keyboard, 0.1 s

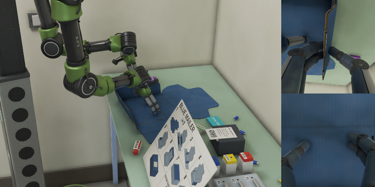R 52 1021 1716, 37 92 13, 43 -4 -90, 76, tips 0 -47 145, 12 46 147, -12 48 146. L -37 911 1823, 19 98 9, -35 -2 94, 0, tips 0 8 143, 12 -8 145, -12 -8 146. Base. Camera 1043, 0 48 87, 100 0 0

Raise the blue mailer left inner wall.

R> x2 L> a6 w15 k2 q1 l1
